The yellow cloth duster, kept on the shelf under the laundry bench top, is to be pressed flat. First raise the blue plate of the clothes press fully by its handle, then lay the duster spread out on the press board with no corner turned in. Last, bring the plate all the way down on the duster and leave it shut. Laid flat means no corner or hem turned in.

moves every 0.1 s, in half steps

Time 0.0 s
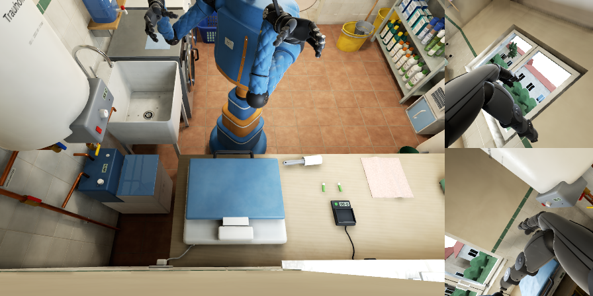C563 R441646464571496430431512429096t517487622i529606624m506607625r482607621e428718544 L554610388470492405406519528096t517513622i529394624m506393625r482393621e537686404

R503498502 L503498502
hold
L505498503499498502500
L511496502498496503500
L515496502496494507500
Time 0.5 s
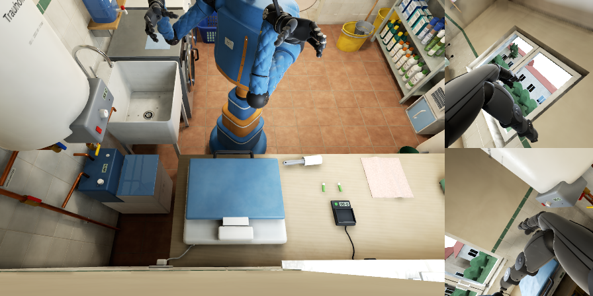C563 R441646464571496430431512429096t517487622i529606624m506607625r482607621e428718544 L555609388472490404405518526096t517513622i529394624m506393625r482393621e537686403

L519494503495490508500e498510503
L524494503494486510500e498508506
L527494506492484512500e502508504
L532494509491482513500e504510500
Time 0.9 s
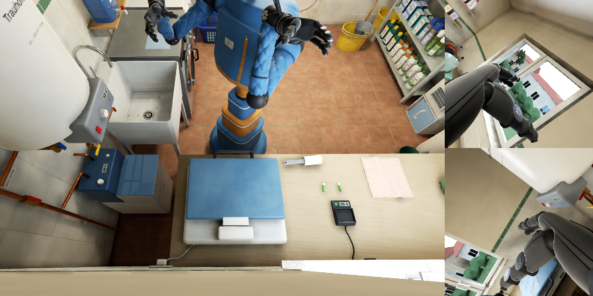C563 R441646464571496430431512429096t517487622i529606624m506607625r482607621e428718544 L560608389484483403402511515096t517513622i529394623m506393625r482393621e537688404

L536494511489478514500e503514502
L541494514486476515500e501518506
L540492519485474516500e503518502
L542492524483470515500e506518502
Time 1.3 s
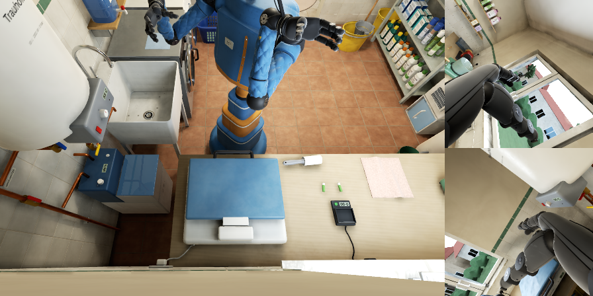C563 R441646464571497430431512429096t517487622i529606624m506607625r482607621e428718544 L569607392505472404400500495096t517513622i529394623m506393625r482393621e538690404

L543492530481466512500e508520503
L541490536477464509500e507522504
L537488542476462508500e504522505
L533488549475462506500e504522505
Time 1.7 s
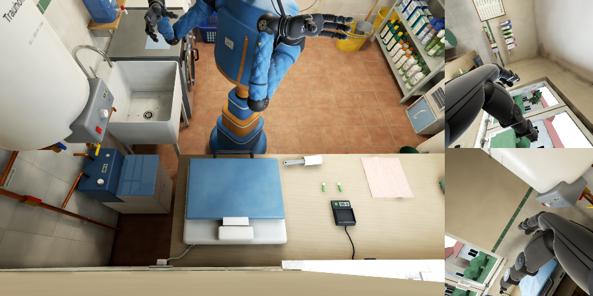C563 R441646464571496430431512429096t517487622i529606624m506607625r482607621e428718544 L579604401533458415406490468096t517513622i529394623m506393625r482393621e539694405

L526486557474460500500e507524504
L515484562472458496500e510526504
L504482564470456491500e511526505
L491480566472454485500e510526506
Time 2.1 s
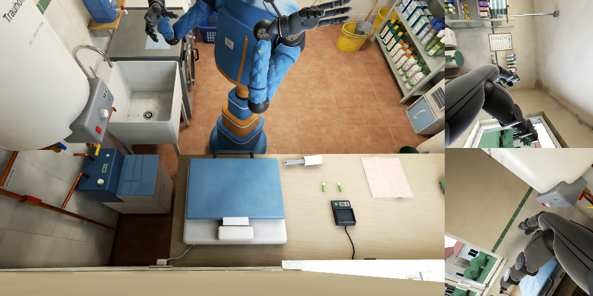C563 R441646464571496430431512429096t517487622i529606624m506607625r482607621e428718544 L581600416554440441420485442096t517513622i529394623m506393625r482393621e540699406

L477476566473456478500e510526506
L459474564475456472500e513526506
L445474557478456467500e513526506
L429474548483458460500e515526507
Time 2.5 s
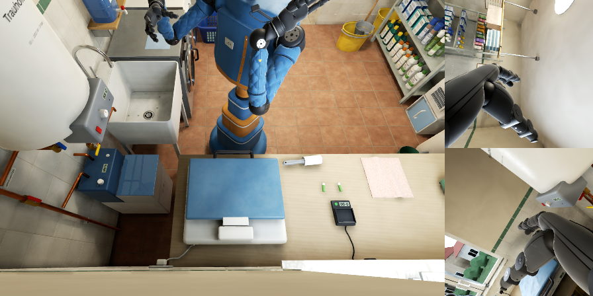C563 R441646464571496430431512429096t517487622i529606624m506607625r482607621e428718544 L570595430553420471440489421096t517513622i529394623m506393625r482393621e542705408

L415474536487460454500e515526507
L402476520492462450500e516526508
L392482502499464450500e516526508
L385488484506466447500e517526506
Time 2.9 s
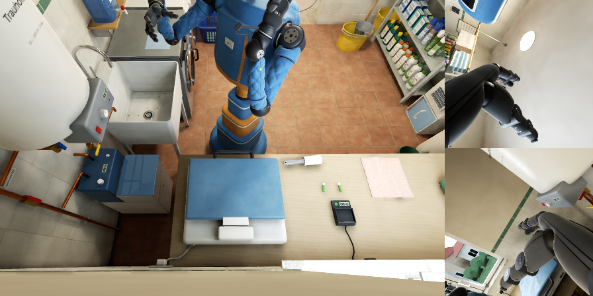C563 R441646464571496430431512429096t517487622i529606624m506607625r482607621e428718544 L546590433525404485464505407096t517513622i529394623m506393625r482393621e544710410

L382496465514468445500e519526507
L383504445520468446500e518526509
L390514427526470448500e518524509
L400524411533472452500e520524510
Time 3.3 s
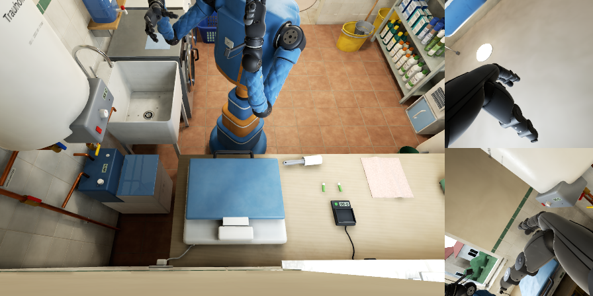C563 R441646464571496430431512429096t517487622i529606624m506607625r482607621e428718544 L519592418492405469494531405096t517513622i529394623m506393625r482393621e547716412

L412536396538472458500e520524510
L427548392542472463500e519526512
L444562394548476466500e524530515
L465578409552482474500e532538520
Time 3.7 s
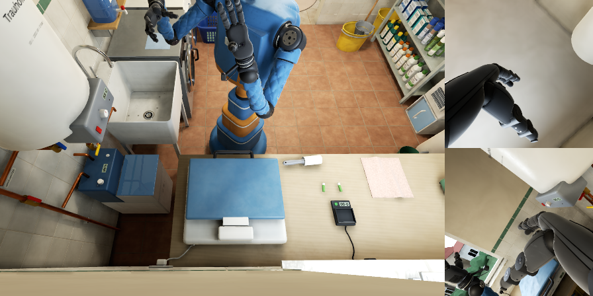C563 R441646464571496430431512429096t517487622i529606624m506607625r482607621e428718544 L503605393478426437523559423096t517513622i529394623m506393625r482393621e551722415

L487588430555488485500e538544526
L507592448554490494500e540544530
L529588459550488503500e541542533
L545584467546486513500e540540535
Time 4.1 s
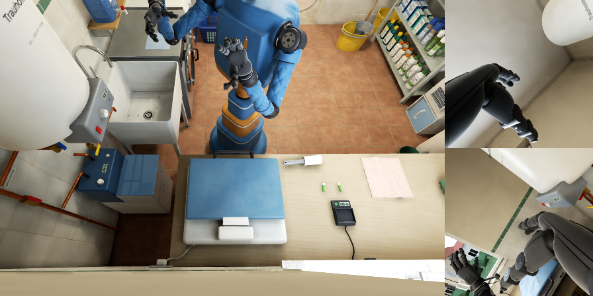C563 R441646464571496430431512429096t517487622i529606624m506607625r482607621e428718544 L506627380483457411529584454096t517513622i529394623m506393625r482393621e561732422

L560576477541484521500e538536534
L571570488537484528500e538532534
L579564498530484535500e538528534
L583558508523484538500e538526534
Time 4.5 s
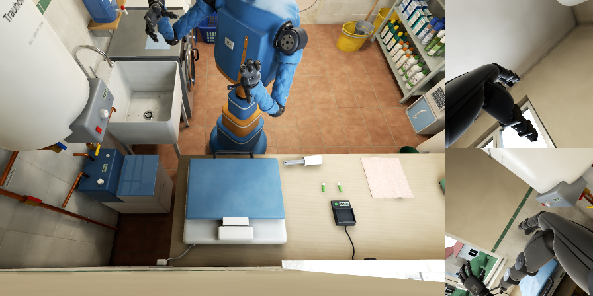C563 R441646464571497430431512429096t517487622i529606624m506607625r482607621e428718544 L523643378501479402511597479096t517513622i529394623m506393625r482393621e570739429

L574560514519488538500e540522535
L530580512521502530500e542520534
L454618502529522511500e544516531
L398654497537536495500e542512527
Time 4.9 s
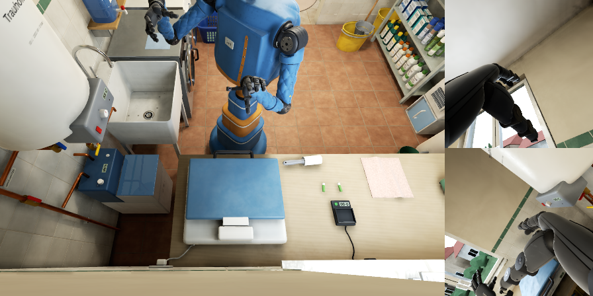C563 R441646464571497430431512429096t517487622i529606624m506607625r482607621e428718544 L522667379495499400496600499096t517513622i529394623m506393625r482393621e580743437

L392678502541538488500e543510525
L418690510542530489500e545508526
L452688517540518490500e543506525
L478674524534510491500e542502524
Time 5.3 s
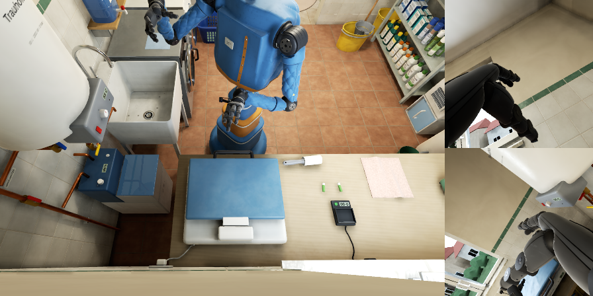C563 R441646464571496430431512429096t517487622i529606624m506607625r482607621e428718544 L505709381477529407506596528096t517513622i529394623m506393625r482393621e591745443

L494660527531506492500e537500524
L507646530529504492500e532500520
L515630533526502493500e530500517
L519612533520500494500e525498516
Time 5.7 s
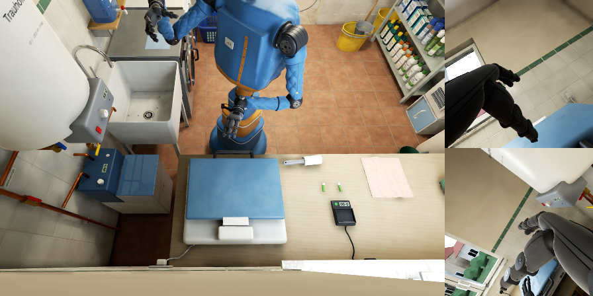C563 R441646464571496430431512429096t517487622i529606624m506607625r482607621e428718544 L507742388477548415511588547096t517513622i529394623m506393625r482393621e599745448

L525596532518500495500e522498514
L524578529515500495500e520498510
L522562526512500496500e513498509
L519548522508498495500e511498509
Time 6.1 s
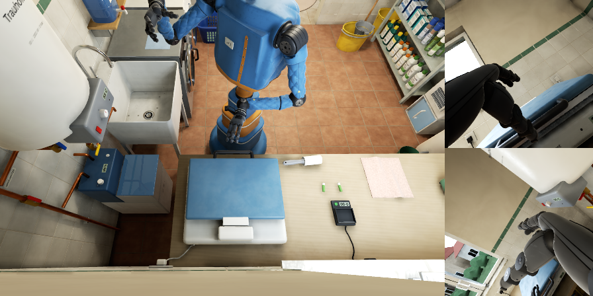C563 R441646464571497430431512429096t517487622i529606624m506607625r482607621e428718544 L512759394479557421514582555096t517513622i529394623m506393625r482393621e603745450

L514532516505498496500e507498504
L509518508
L507506504503500499500
hold
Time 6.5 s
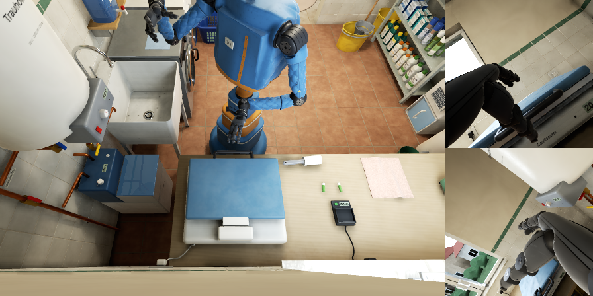C563 R441646464571496430431512429096t517487622i529606624m506607625r482607621e428718544 L513763396480559422515581557096t517513622i529394623m506393625r482393621e605744451

hold
hold
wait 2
L501494503
hold
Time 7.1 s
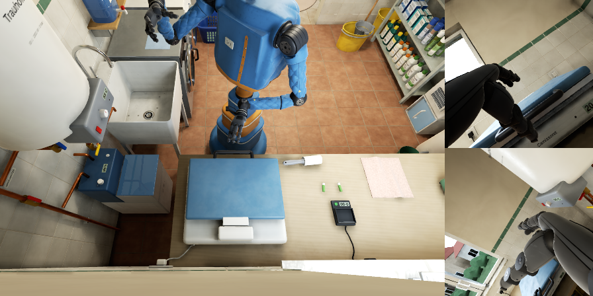C563 R441646464571496430431512429096t517487622i529606624m506607625r482607621e428718544 L513762396480559422515581557096t517513622i529394623m506393625r482393621e605744451

hold
hold
L500504493t500496501i500504501m500504500r500505500
L495512485499500502500t500493502i499507501m500508500r501508500
L490516479t500490501i499511501m500512500r501512500
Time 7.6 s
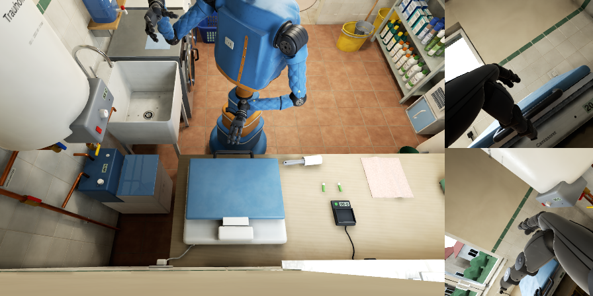C563 R441646464571496430431512429096t517487622i529606624m506607625r482607621e428718544 L512764394480559422514581557095t517509623i529399625m506397625r482398621e604744451

L487520475t500490501i499512500m500512500r501512500
L487522473500502500500t500488500i499512500m500512500r501512500
L488524471t500489500i499511500m500512500r501512500
L490524467t500490500i499510500m500512500r501511500
